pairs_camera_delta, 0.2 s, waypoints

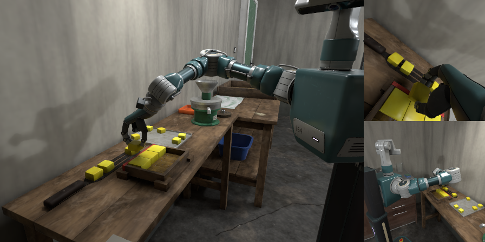R -167 75 795, -1 95 30, -92 -13 37, 41, tips 15 18 124, 24 74 125, 6 74 125, -10 41 61, -21 40 55. Base. Camera 418, 0 -95 -30

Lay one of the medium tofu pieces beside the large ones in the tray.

position x=+41 y=+17 z=-40 rotation rx=-0.1 ry=+1.2 rz=+0.3 grip=-15 thumb thumb_x=+0 thumb_y=+4 thumb_z=+0 index index_x=+0 index_y=-2 index_z=+0 middle middle_x=+0 middle_y=-1 middle_z=-1 ring ring_x=+0 ring_y=+0 ring_z=+1 little little_x=+1 little_y=-1 little_z=+0 | base forward=+0 left=+0 turn_left=+0.0
